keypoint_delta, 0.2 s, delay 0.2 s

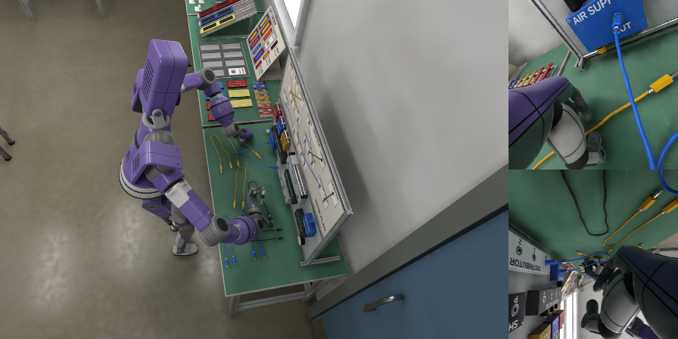R 160 1430 780, 37 -39 84, -43 73 53, 6, tips 18 32 106, 18 62 107, 6 44 74, -10 41 66. L 81 1578 1136, 0 100 0, -76 0 -65, 10, tips 17 -29 106, 18 -66 107, 6 -43 74, -10 -40 66. Base. Camera 1576, 7 85 52, 100 -8 0

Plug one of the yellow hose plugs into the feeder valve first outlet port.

R500500500502497498498503502t500499500i501501500m500500501r500500500 L500504500t500500500i500501501m500500500r500500499 B500500500
